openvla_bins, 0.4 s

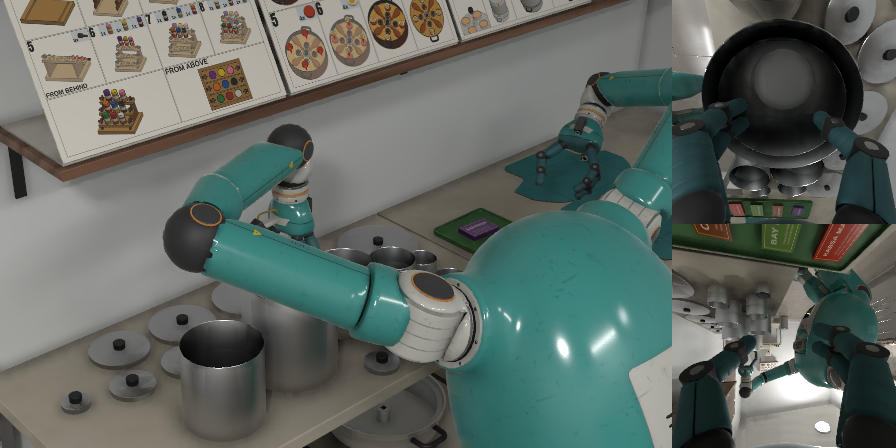R 439 -79 2120, -45 83 -34, 85 27 -46, 62, tips 0 -40 145, 12 39 147, -12 39 147. L -76 86 1811, -1 88 47, -68 -35 65, 73, tips 0 42 146, 12 -48 146, -12 -48 146. Base. Camera 1110, 1 -88 -47

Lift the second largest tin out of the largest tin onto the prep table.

128 128 128 128 128 128 126 128 128 128 128 128 128 128 128 128 128 155 142 128 128 128 146 128 128 128 128 128 128 128 128 128 128 128 128
